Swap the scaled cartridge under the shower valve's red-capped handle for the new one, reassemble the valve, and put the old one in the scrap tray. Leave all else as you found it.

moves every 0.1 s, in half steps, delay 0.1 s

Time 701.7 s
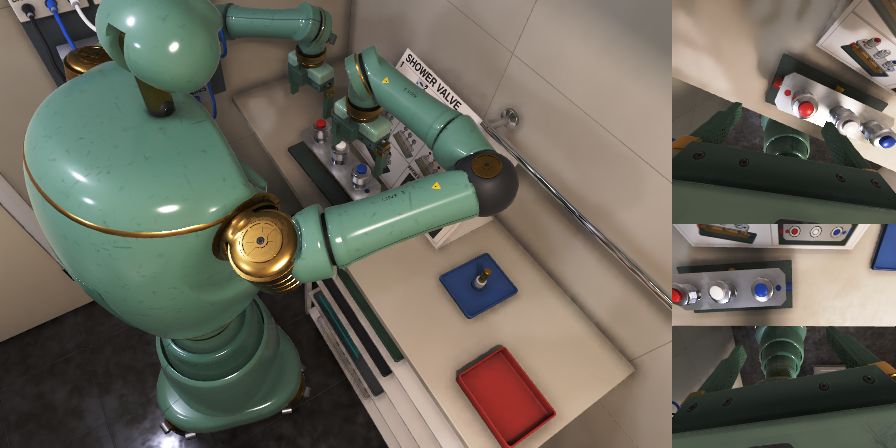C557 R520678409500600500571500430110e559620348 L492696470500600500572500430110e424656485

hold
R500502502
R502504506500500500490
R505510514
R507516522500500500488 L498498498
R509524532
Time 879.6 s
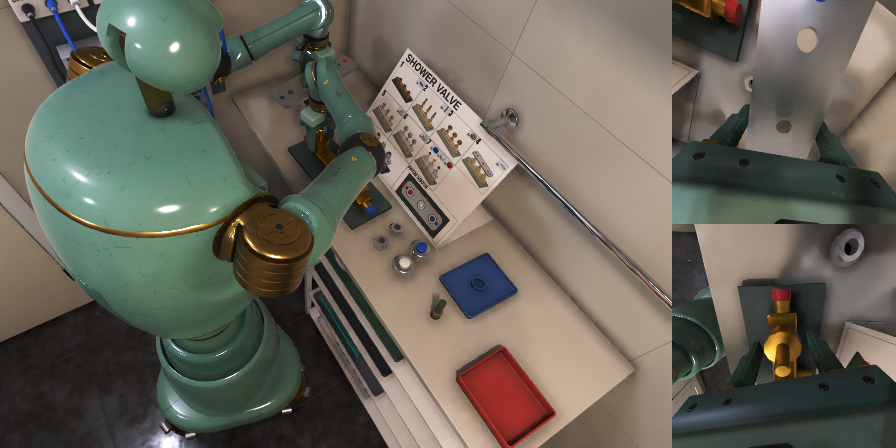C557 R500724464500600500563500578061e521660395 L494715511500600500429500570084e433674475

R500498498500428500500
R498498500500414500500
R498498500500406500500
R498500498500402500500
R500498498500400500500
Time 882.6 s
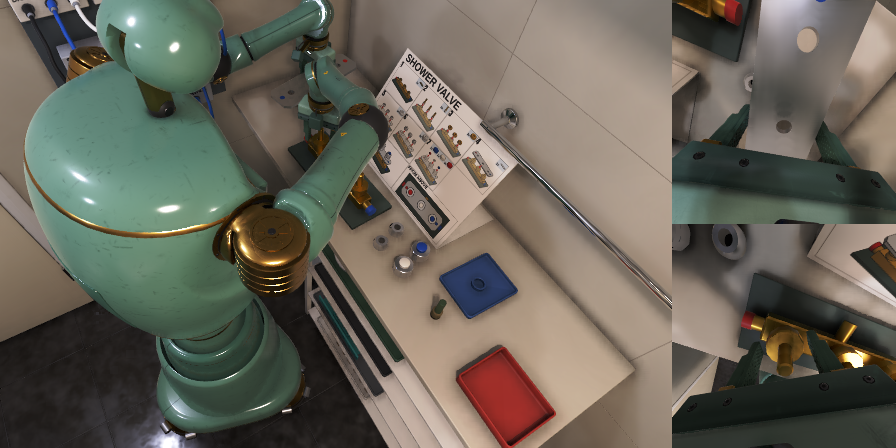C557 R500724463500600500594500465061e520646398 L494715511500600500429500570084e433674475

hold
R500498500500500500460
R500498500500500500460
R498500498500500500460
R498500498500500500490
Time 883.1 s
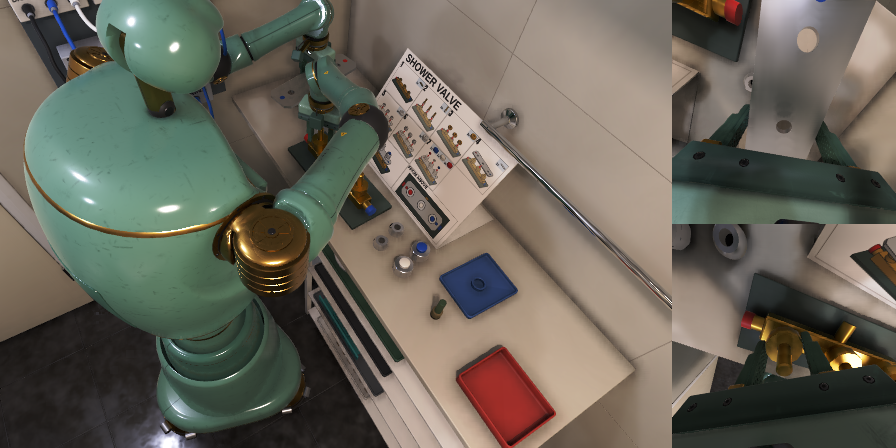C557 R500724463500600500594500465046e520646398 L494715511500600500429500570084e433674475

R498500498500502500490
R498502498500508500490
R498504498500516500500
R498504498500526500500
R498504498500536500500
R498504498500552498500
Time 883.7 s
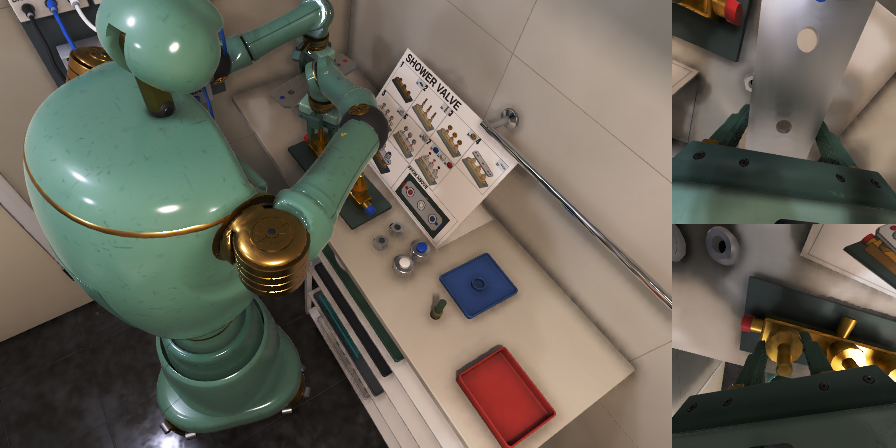C557 R500724463500600500587500451046e520646398 L494715511500600500429500570084e433674475

R498504498500570498500
R498504498500582500500
R496504498500590500500
R496504500500592500500e500514498
R496504500500594500500
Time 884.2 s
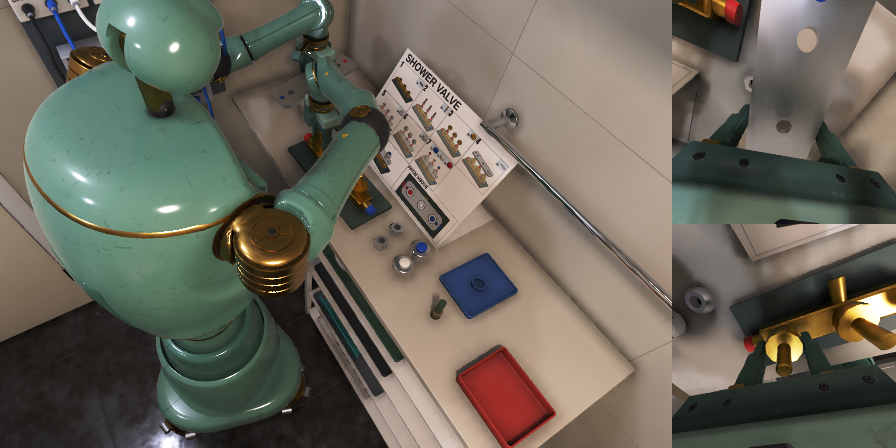C557 R500724463500600500532500405046e521648397 L494715511500600500429500570084e433674475

R496504500500594500500
R496502500500594500500
R496502500500594500500
R496502500500594500500
R496502500500592500500
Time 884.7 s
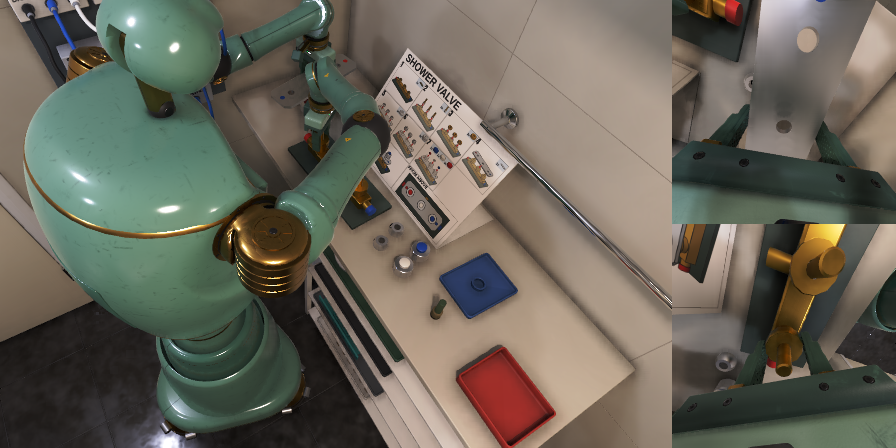C557 R500724463500600500446500416046e521649397 L494715511500600500429500570084e433674475

R498502500500594500500
R498502502500594500500
R498502502500594500500e496518498
R498502502500594500500
R498502502500594500500
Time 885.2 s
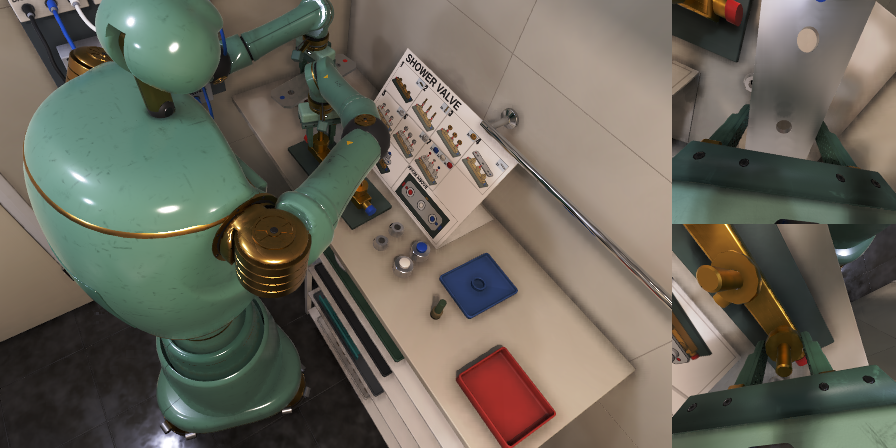C557 R500724463500600500401500490046e521652396 L494715511500600500429500570084e433673475

R498502502500594500500
R500502502500594500500
R500502502500594500500
R500502502500594500500
R500502502500594500500
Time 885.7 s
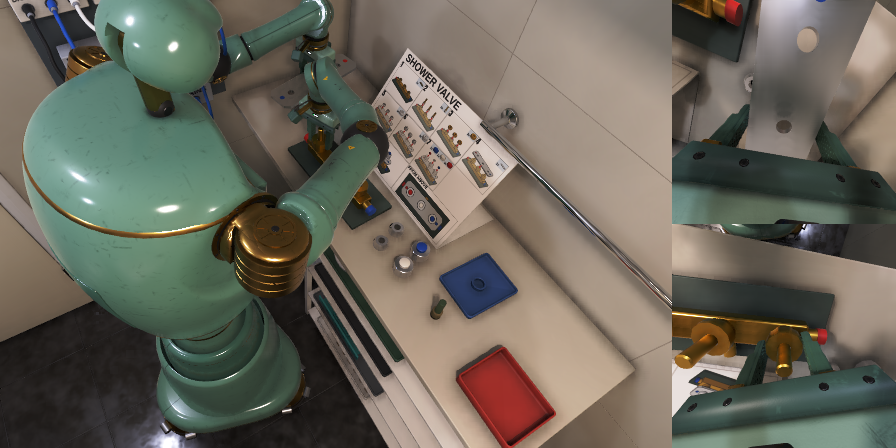C557 R500725463500600500424500565046e521654396 L494715511500600500429500570084e433673475

R500502502500594500500
R502502502500594500500
R502502502500594500500
R502502502500594500500
R502502500500592500500
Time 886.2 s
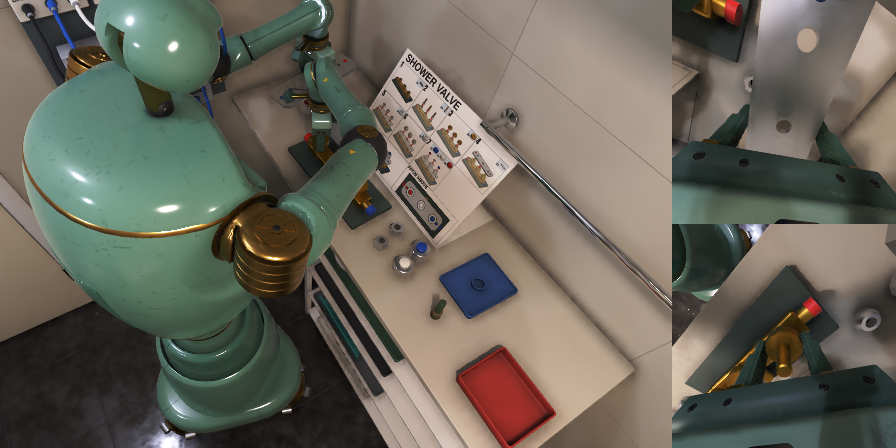C557 R500725463500600500512500599046e521658395 L494715511500600500429500570084e433673475

R502502500500586500500e498520496
R502502500500578500500
R500502500500560500500
R500502500500542500500
R500502500500524500500
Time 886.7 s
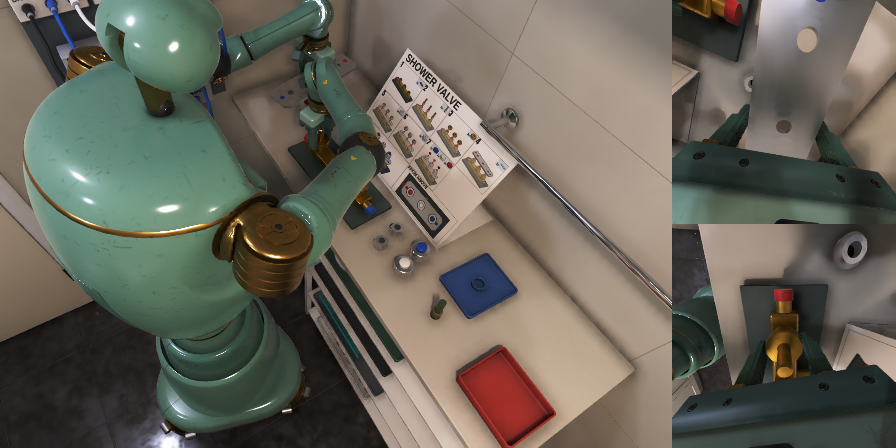C557 R500725463500600500573500569046e520661395 L494715511500600500429500570084e433674475

hold
hold
R500502498500500500515
hold
hold
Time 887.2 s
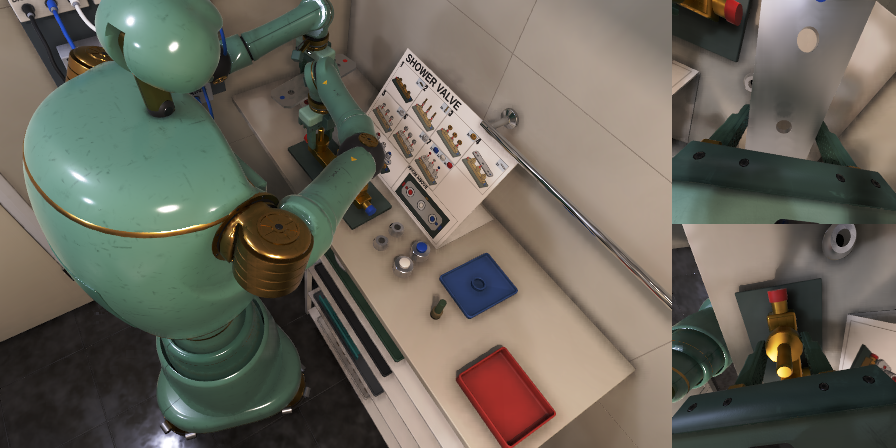C557 R500725463500600500577500564054e520661394 L494715511500600500429500570084e433674475

R500498500
hold
R498498500500490500500
R500498498500476500500
R500498498500468500500
R500498498500460500500
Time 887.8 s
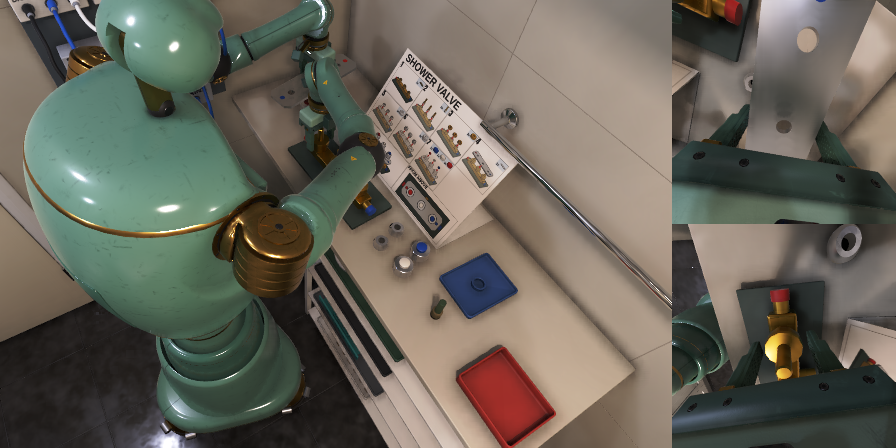C557 R500725463499600500571501570061e520661395 L494715511500600500429500570084e433674475

R498498500500444500500
R498498500500428500500
R500498498500414500500
R500498498502404500500
R500498498502402500500
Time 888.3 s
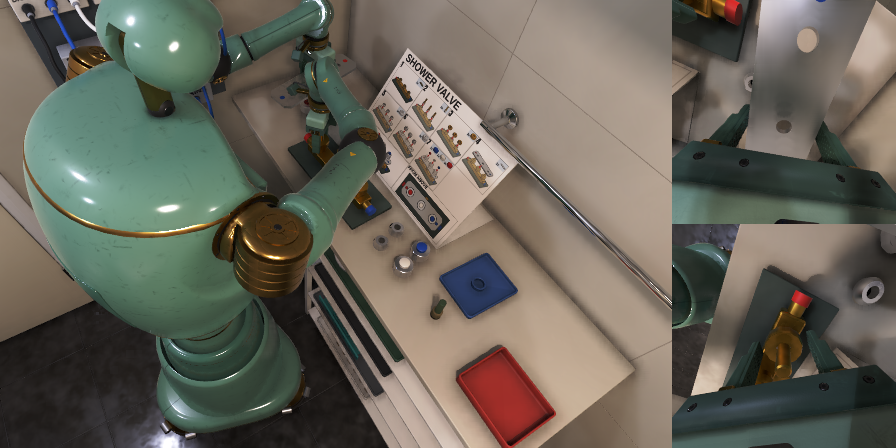C557 R500725463500600500509500600061e521657395 L494715511500600500429500570084e433674475

R500498500500402500500
R498500500500402500500
R498500500500402500500
R500498498500402500500
R500498498500400500500
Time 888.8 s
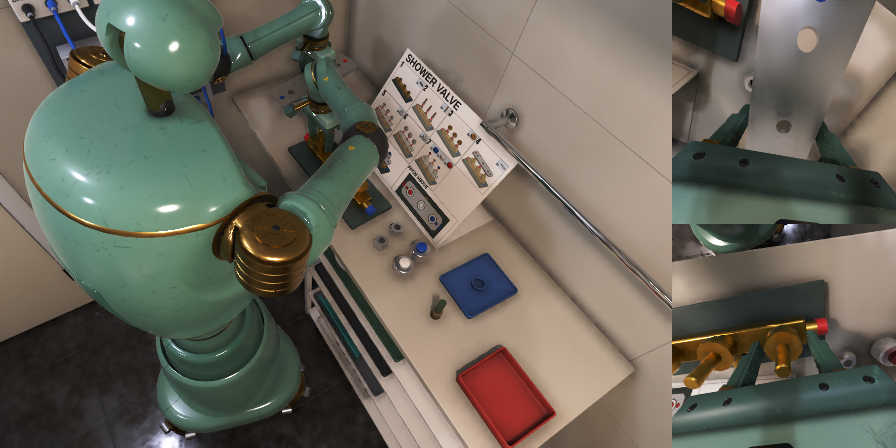C557 R500725464500600500424500565061e521654396 L494715511500600500429500570084e433674475

R500498500500400500500
R500498500500402500500
R500500498500402500500
R498498498500402500500e502498500
R498498500500402500500
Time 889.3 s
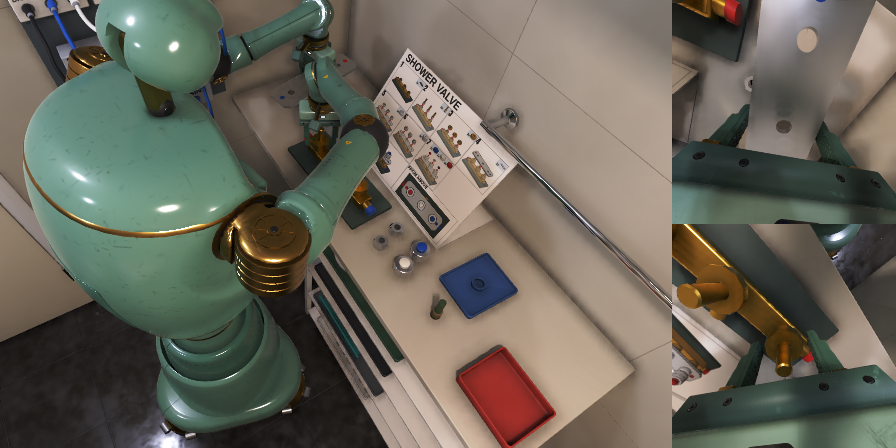C557 R500725463500600500403500475061e521651397 L494715511500600500429500570084e433674475

R500500500500402500500
R500498498500402500500
R498498498500400500500
R498498498500402500500
R498498500500402502500
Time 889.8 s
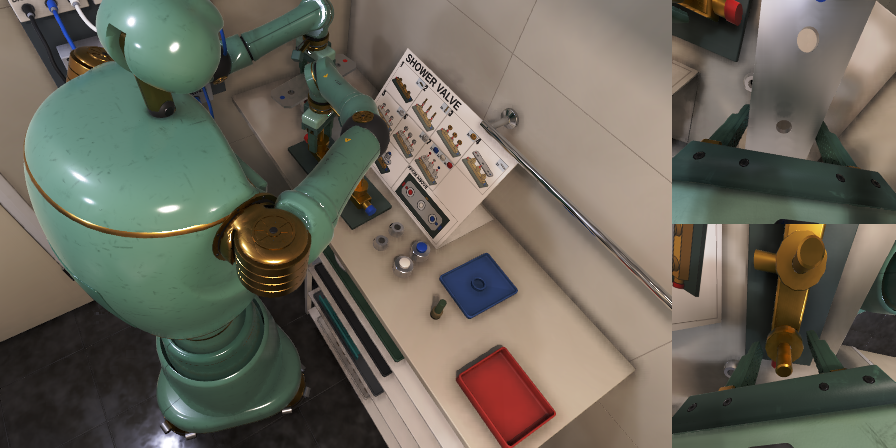C557 R500725463501600500465500406061e521649397 L494715511500600500429500570084e433674475

R500498500498400500500
R500498500500400500500
R498498498500402500500
R500498498500404500500
R498498498500410500500
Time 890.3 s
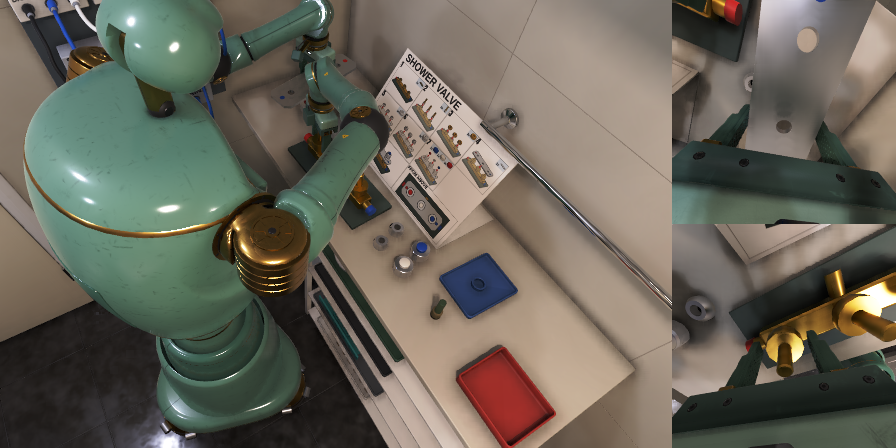C557 R500725463500600500556500417061e520647398 L494715511500600500429500570084e433674475

R498500498500420500500
R498500500500438500500
R500498500500456500500
R500498500500476500500
hold
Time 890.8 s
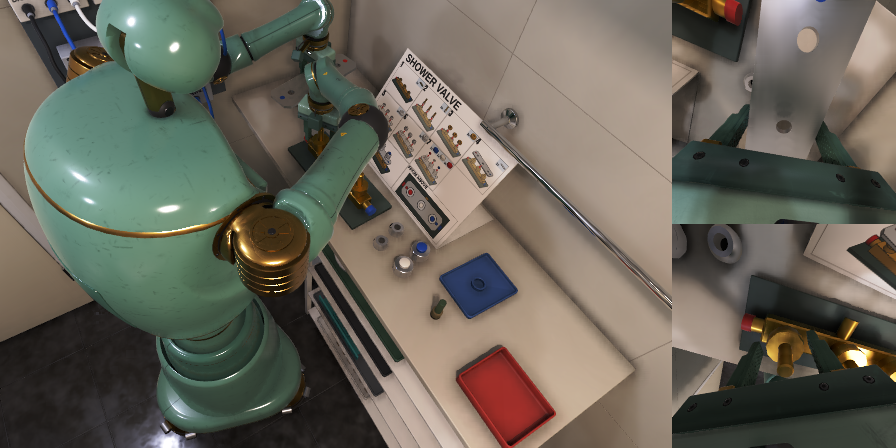C557 R500725464500600500593500462061e520646398 L494715511500600500429500570084e433674475

hold
R500498498500500500460
R500498498500500500460
R500498498500502500460
R498500500500502500490
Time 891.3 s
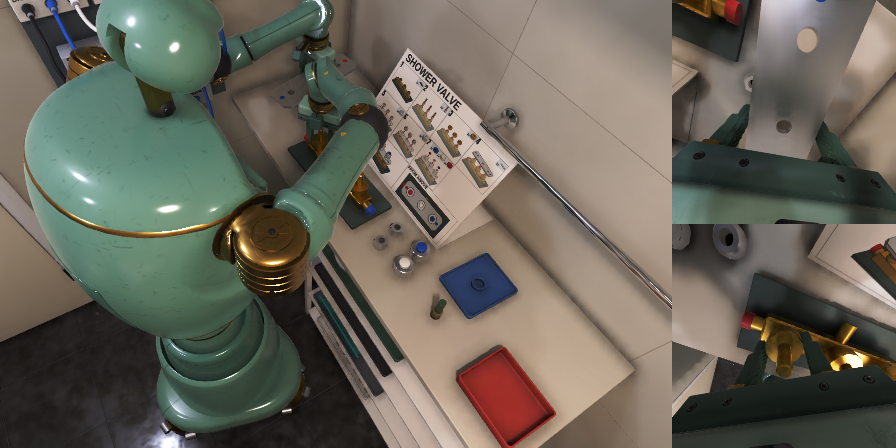C557 R500725463500600500594500465046e520646398 L494715511500600500429500570084e433674475

R498500500500502500490
R498500500500506500490
R498502500500516500500
R498502500500526500500
R498502500500536500500
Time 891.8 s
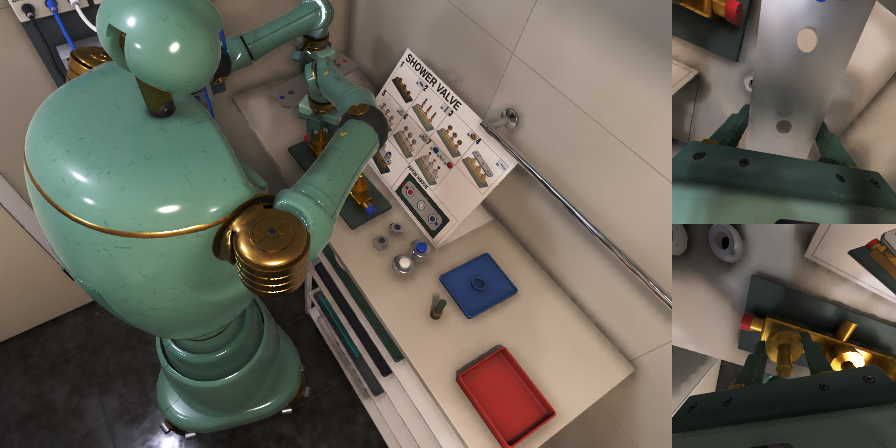C557 R500725463500600500591500459046e520646398 L494715511500600500429500570084e433674475

R498502500500554500500
R500502500500570500500
R498502500500582500500
R498502500500590500500e502514498
R498502500500592500500
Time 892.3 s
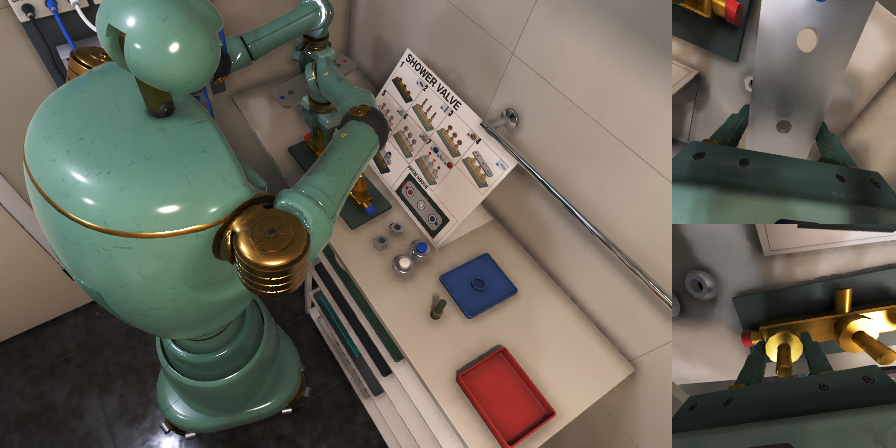C557 R500725463500600500556500417046e520647398 L494715511500600500429500570084e433674475

R498502500500594500500
R498502500500594500500
R498502500500594500500
R498502500500594500500
R498502500500594500500
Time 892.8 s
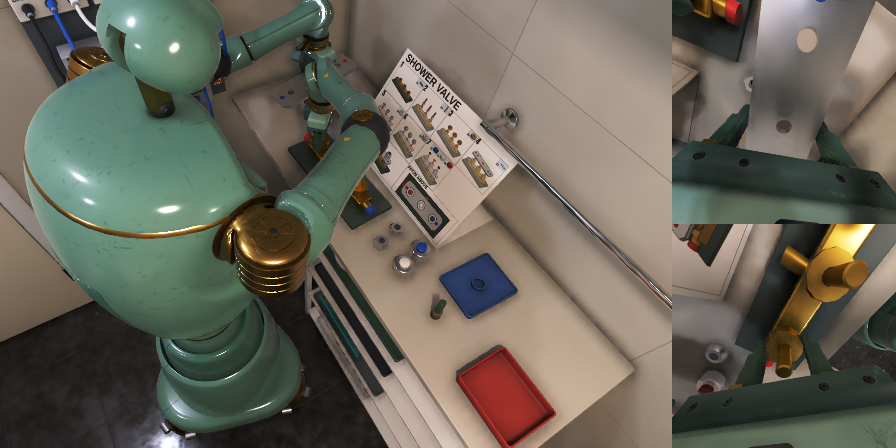C557 R500725463500600500462500408046e521649397 L494715511500600500429500570084e433674475

R498502502500594500500
R498502502500594500500
R498502502500594500500
R498502502500594500500
R498502502500594500500e498516498
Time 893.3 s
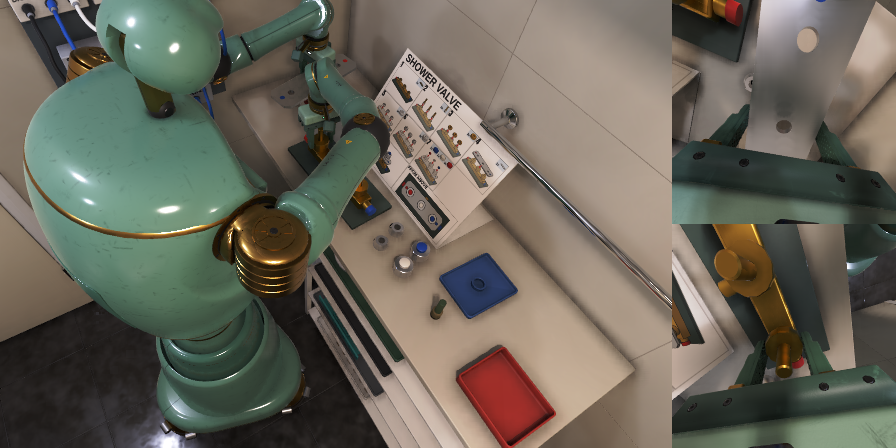C557 R500725463500600500404500472046e521651397 L494715511500600500429500570084e433674475

R498502502500594500500
R498502502500594500500
R500502502500594500500
R500502502500594500500
R500502502500594500500
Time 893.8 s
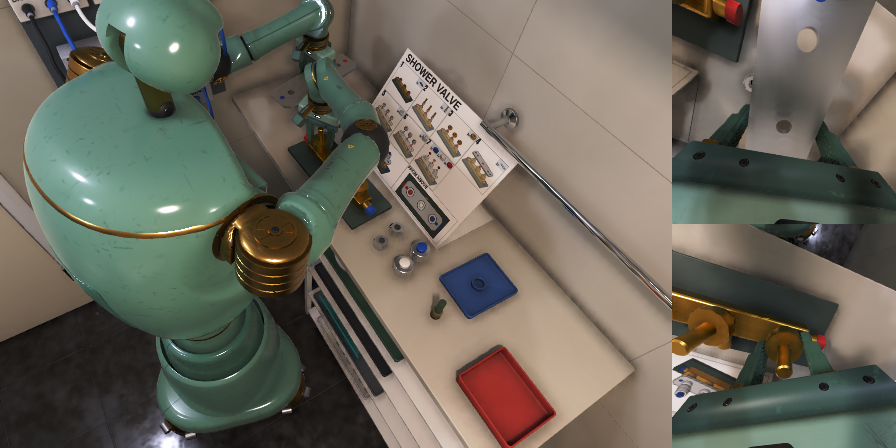C557 R500725463500600500418500558046e521654396 L494715511500600500429500570084e433674475

R500502502500594500500
R500502502500594500500
R500502502500594500500
R502502502500594500500
R502502502500594500500e496520496
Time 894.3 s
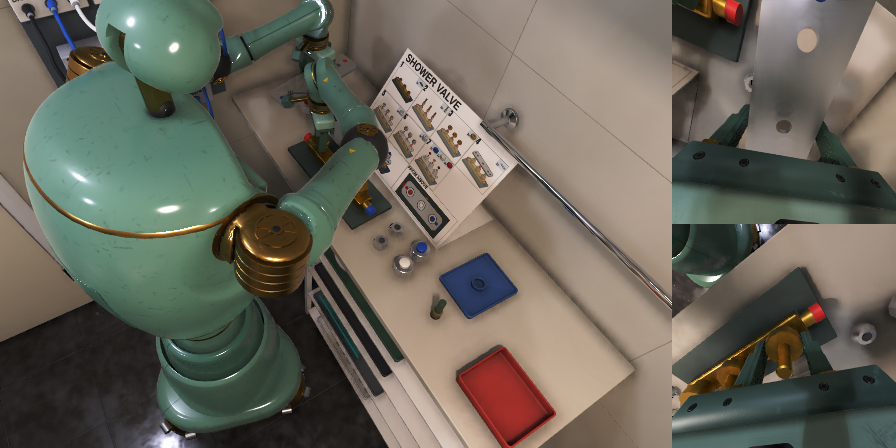C557 R500725463500600500494500600046e521657395 L494715511500600500429500570084e433674475

R502500500500592500500
R502500500500586500500
R502500500500578500500
R502500500500560500500
R502502500500542500500
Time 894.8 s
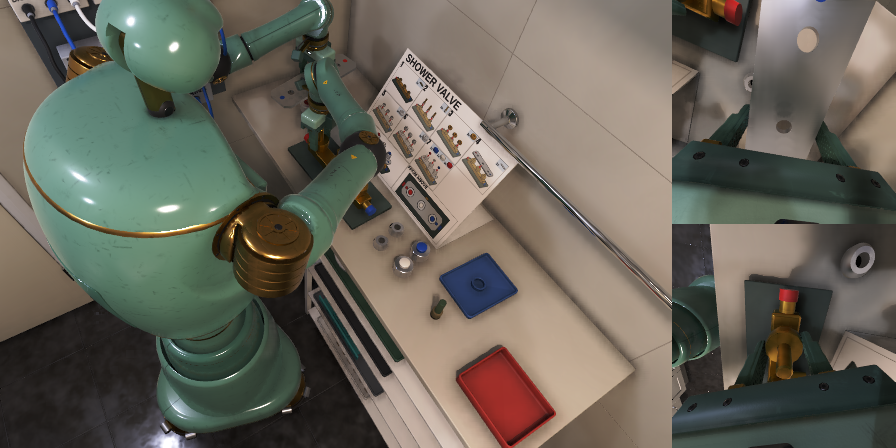C557 R500725463500600500567500574046e521661395 L494715511500600500429500570084e433674475

R502502500500524500500
hold
hold
R502500500500500500515
hold
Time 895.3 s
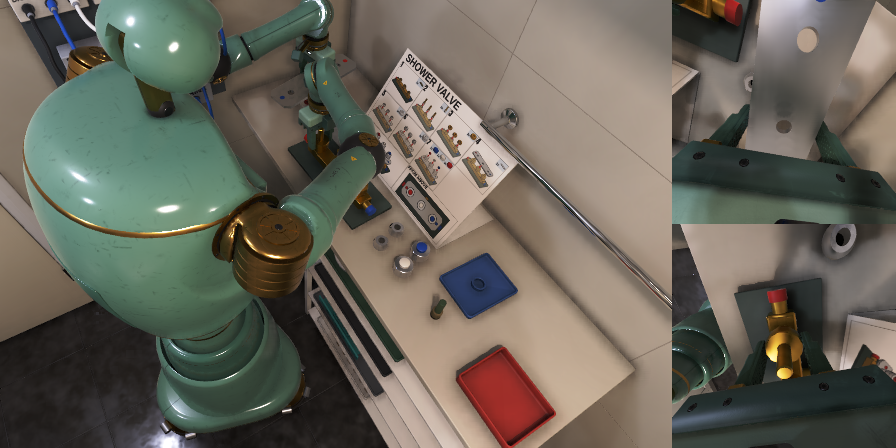C557 R500725463500600500577500563046e521661395 L494715511500600500429500570084e433674475

hold
R498500498
R498500498500498500500
R500498498500488500500
R498496498500476500500
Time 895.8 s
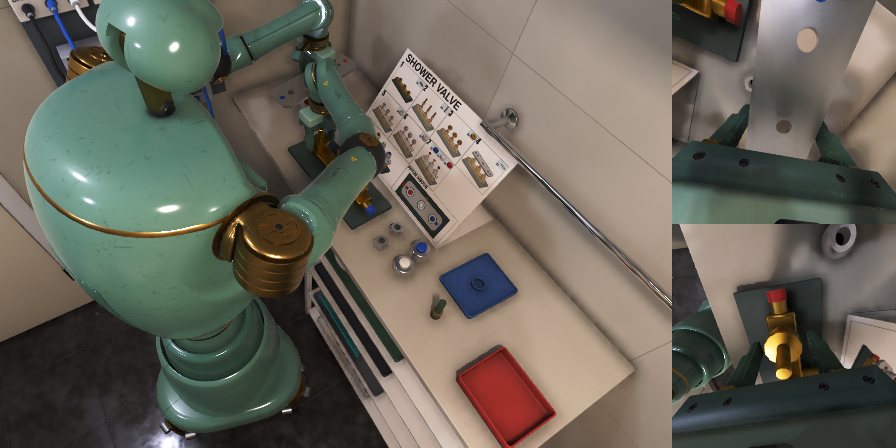C557 R500725463500600500576500565061e521661395 L494715511500600500429500570084e433674475

R498498498500468500500
R498498500500460500500
R498498500500444500500
R498498498500428500500
R500498498500414500500
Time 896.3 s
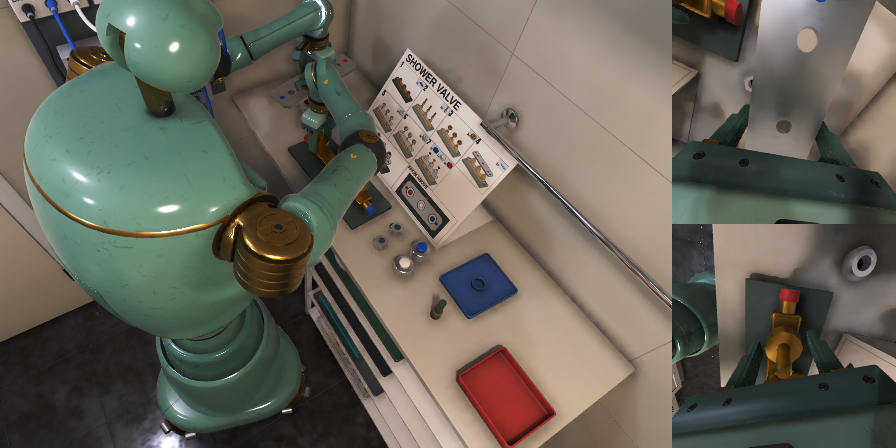C557 R500725463499600500549500587061e521659395 L494715511500600500429500570084e433674475

R500498498500406500500
R500498500502402500500
R500498500500402500500
R500500500500402500500
R498500500500400500500
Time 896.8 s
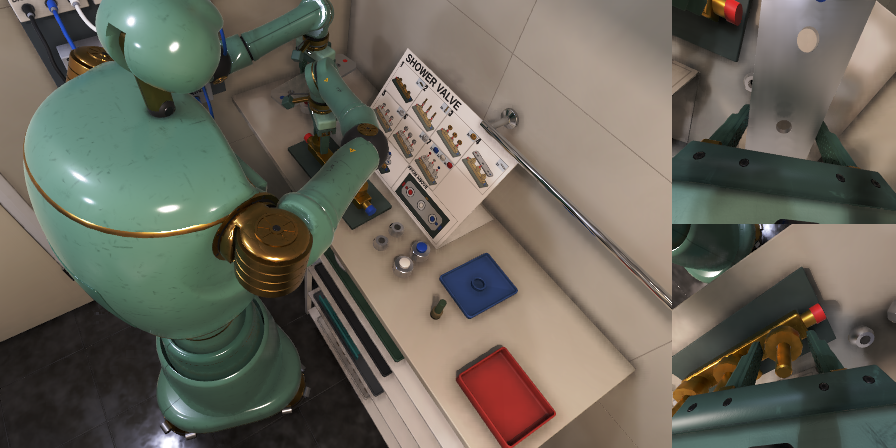C557 R500725463500600499454500589061e521655396 L494715511500600500429500570084e433674475

R498500498500400500500
R500498498500402500500
R500498500500402500500
R500498500500402500500
R500498498500402500500
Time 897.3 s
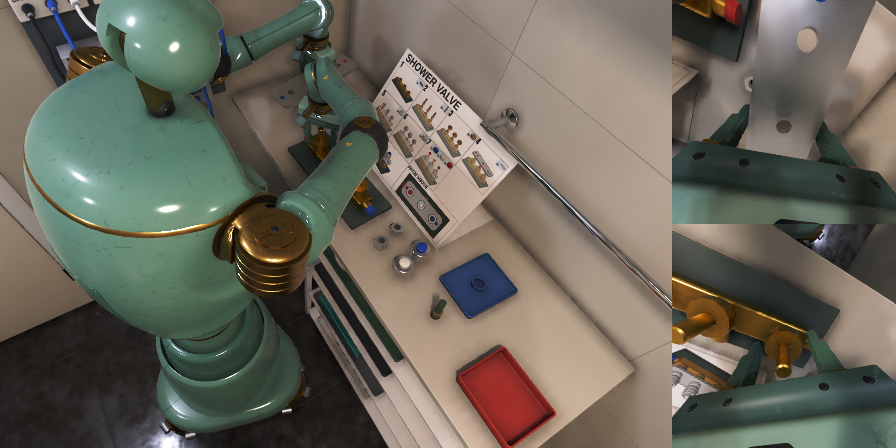C557 R500725464500600499401500513061e521652397 L494715511500600500429500570084e433674475

R500498498500400500500e502498500
R498498500500402502500
R498500500500402502500
R500500500500400500500
R498498498500400500500
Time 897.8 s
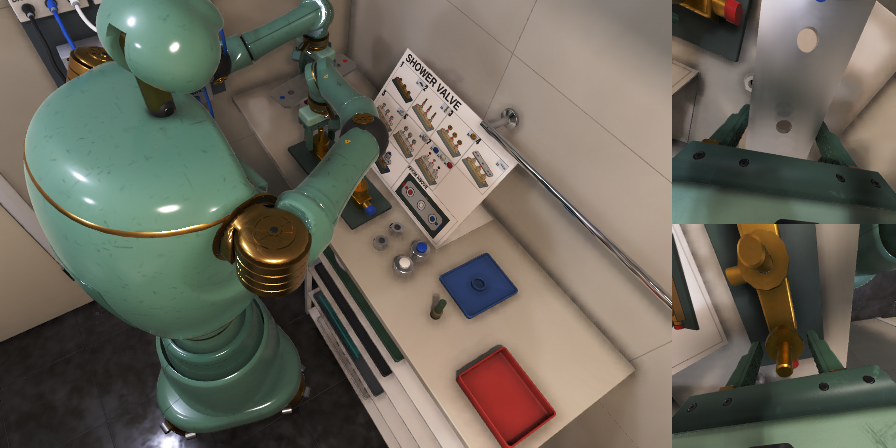C557 R500725464500600500425500433061e521651397 L494715511500600500429500570084e433674475

R500498498500402500500
R500498498500402500500
R498498498500402500500
R500498500500402500500
R500498500500400500500
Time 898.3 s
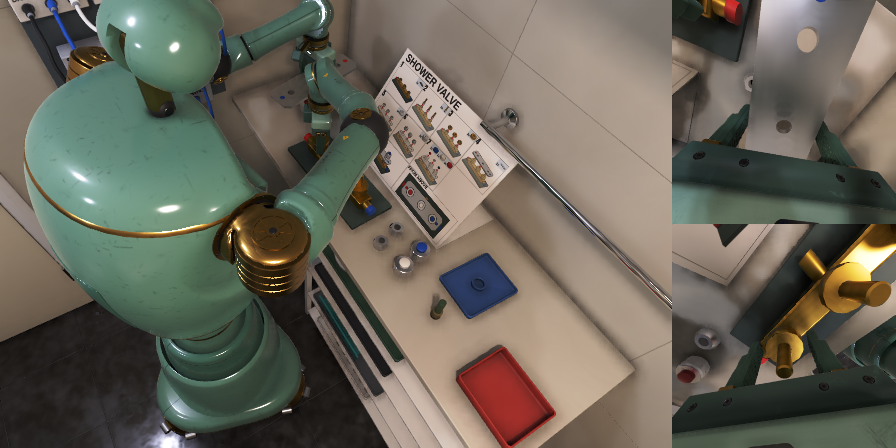C557 R500725464501600500511500401061e521648398 L494715511500600500429500570084e433674475

R500498500500402500500
R498498498500410500500
R500498498500420500500
R500498498500438500500
R500498498500458500500
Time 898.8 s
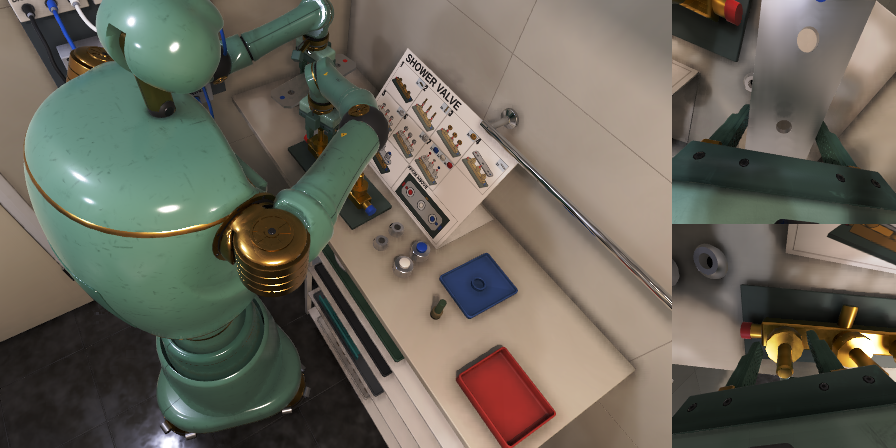C557 R500725464500600500584500446061e520646398 L494715511500600500429500570084e433674475

R500498498498478500500
R500500500500492500500
R498500500
hold
R500498498500502500460
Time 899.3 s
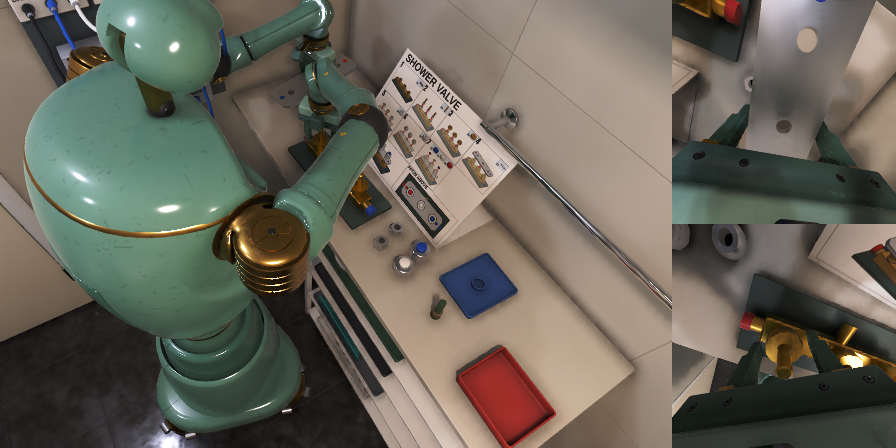C557 R500725464500600500594500465061e520646398 L494715511500600500429500570084e433674475

R500498498500502500460
R498498500500500500460
R498498500
R500500498500500500460
R500500498500500500490
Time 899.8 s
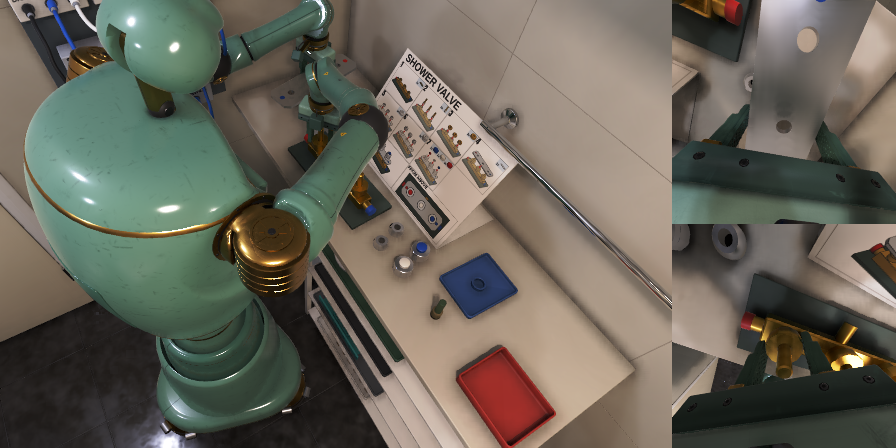C557 R500725464500600500594500465046e520646398 L494715511500600500429500570084e433674475

R500500498500502498490
R500502498500508498490
R500502498500516500500
R500504498500526500500
R498504498500536500500
R498504498500552500500
